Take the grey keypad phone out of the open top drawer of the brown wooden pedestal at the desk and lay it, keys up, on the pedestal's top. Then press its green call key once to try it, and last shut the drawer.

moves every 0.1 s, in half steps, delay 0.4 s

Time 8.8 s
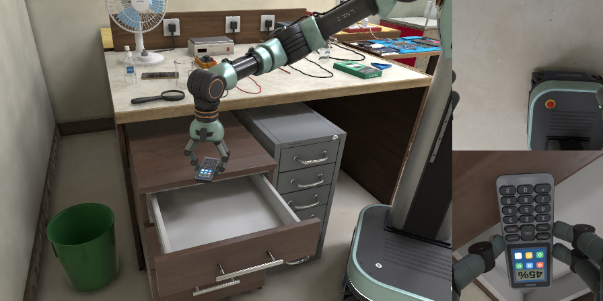C529 R486625455500600500598500479041t500471645i512530646m488530646e546552504 L680620355500600500410500543126t500575645i512426647m488426647e713587422

R479496539500512500500
R492496518
hold
hold
hold
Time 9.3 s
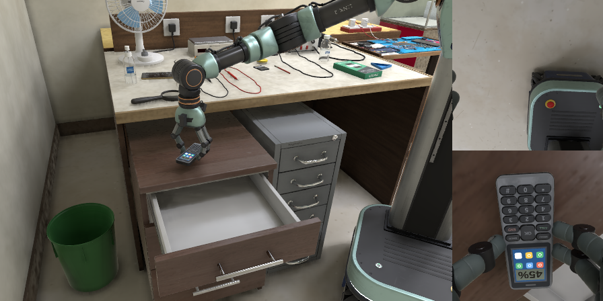C529 R474624475500600500591500459041t500471645i512530646m488530646e543545508 L680620354500600500410500543126t500575645i512426647m488426647e713587422

hold
hold
R504494500
hold
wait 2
R502508501
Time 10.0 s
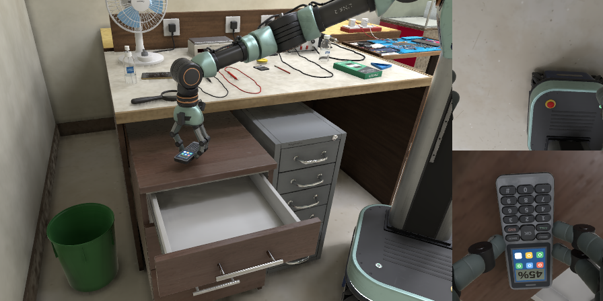C529 R473624476500600500591500458041t500471645i512530646m488530646e543544508 L680620354500600500410500543126t500575645i512426647m488426647e713587422

R502520501
R504528502
R502528501
R503522499
R503516499
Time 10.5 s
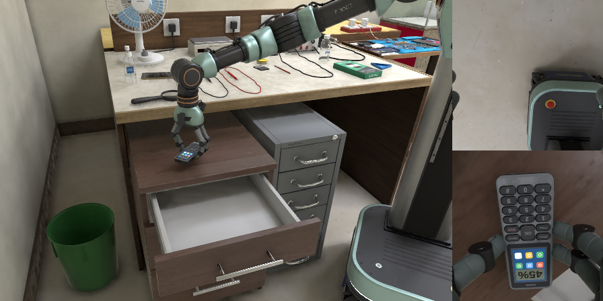C529 R473626477500600500591500458041t500471645i512530646m488530646e543545508 L680620354500600500410500543126t500575645i512426647m488426647e713587422

hold
hold
hold
hold
R501498503t500516495i500487497m500487497
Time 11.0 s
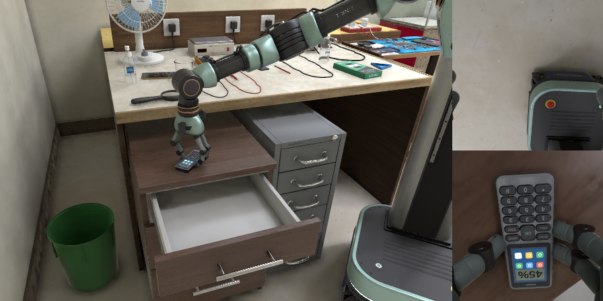C529 R473632476500600500591500458041t500471645i512530646m488530646e544549504 L680620354500600500410500543126t500575645i512426647m488426647e713587422

Rt500506499i500495499m500495499
Rt500499500i500501500m500501500
Rt500498500i500502500m500502500
Rt500497500i500503500m500503500
Rt500496500i500504500m500504500
Rt500486500i500513500m500513500
Rt500484500i500516500m500516500
Ri500516500m500516500
Rt500497500i500511500m500511500
hold
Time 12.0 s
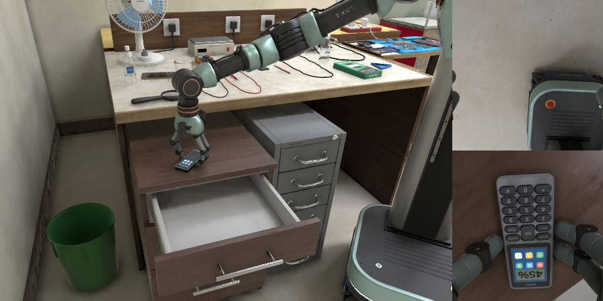C529 R473632477500600500591500458048t500468645i512533646m488533646e544549503 L680620354500600500410500543126t500575645i512426647m488426647e712587422

hold
Ri500500499m500500499
Ri500498500m500498500
Ri500496500m500496500
Rt500501500i500494501m500494501
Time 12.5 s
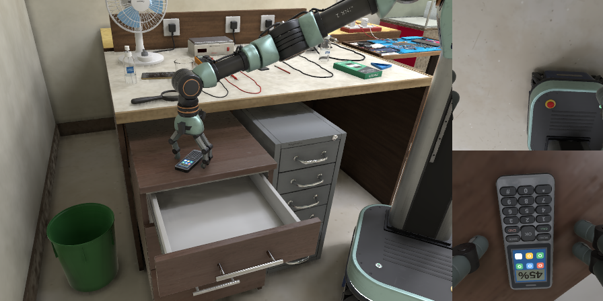C529 R473632477500600500591500458080t500454645i512551646m488551646e544549503 L680620354500600500410500543126t500575645i512426647m488426647e712587422

Ri500494500m500494500
R502496501t500503500m500495500
R502486501t500513499i500489500m500489500
R504470500t500522497i500483499m500483499
R510466499505500498500t500496500i500501500m500501500
R518474496509500496500
R532484488519500490500
R546490487531500485500
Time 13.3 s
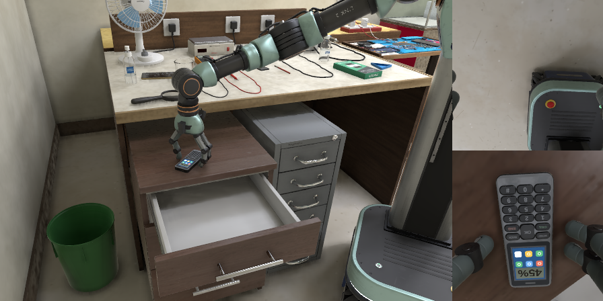C529 R473630477500600500591500458061t500462645i512540646m488540646e544548504 L680620354500600500410500543126t500575645i512426647m488426647e713587422

R555494483535500483500m500502500
R557494483535500483500
R546494487528500486500
R533496491521500491500
R516496495
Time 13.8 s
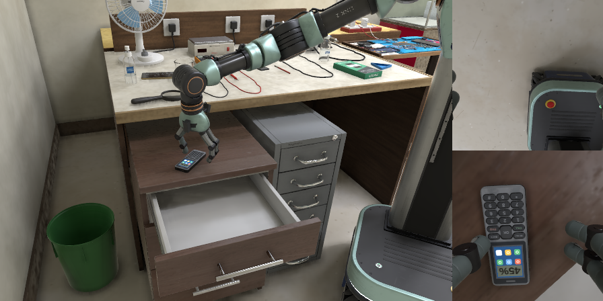C529 R480626475508598516591500458070t500455645i512543646m488543646e544549503 L680620354500600500410500543126t500575645i512426647m488426647e713587422

R507498499504500497500
hold
hold
R503504499
R503512499
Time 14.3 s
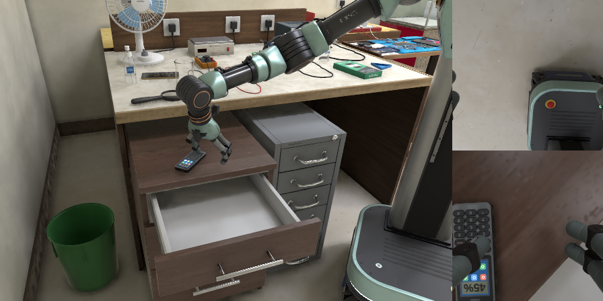C529 R489625473515593534591500458071t500455645i512543646m488544646e546555494 L680620354500600500410500543126t500575645i512426647m488426647e712587422

R503518499
R503516499
R502510501
R502502501
hold
